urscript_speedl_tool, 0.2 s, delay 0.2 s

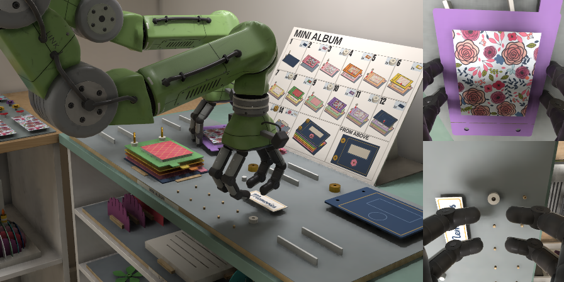R 66 419 951, 0 100 0, -82 0 -57, 24, tips 18 -20 131, 18 20 130, -18 19 130, -18 -19 131. L 26 448 1363, 0 100 1, -94 1 -33, 105, tips 18 62 148, 18 -59 147, -18 -59 147, -18 61 147. Base. Camera 1277, 0 32 95, 100 -1 0

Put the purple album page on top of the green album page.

speedl(in_tool([0.000, 0.000, 0.000, 0.00, 0.00, 0.00]), a=5) # right
rq_move(207) # right
set_thumb([0.000, 0.000, 0.000]) # right
set_index([0.000, 0.000, 0.000]) # right
set_middle([0.000, 0.000, 0.000]) # right
set_ring([0.000, 0.000, 0.000]) # right
speedl(in_tool([0.000, -0.002, -0.011, 0.00, 0.00, 0.00]), a=5) # left
rq_move(74) # left
set_thumb([0.000, 0.000, 0.000]) # left
set_index([0.000, 0.000, 0.000]) # left
set_middle([0.000, 0.000, 0.000]) # left
set_ring([0.000, 0.000, 0.000]) # left
set_base([0.000, 0.000, 0.00])
